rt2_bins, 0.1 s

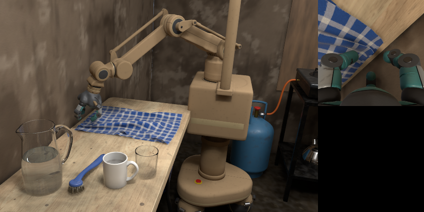R 584 554 66, 32 8 -94, 92 21 33, 54, tips 0 -38 120, 32 19 119, -32 18 120. Camera -14 1713 592, 20 -91 -35, -97 -23 4

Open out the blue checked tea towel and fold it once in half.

0 128 128 127 126 129 134 147 128 128 128 128 128 128 128 128 128
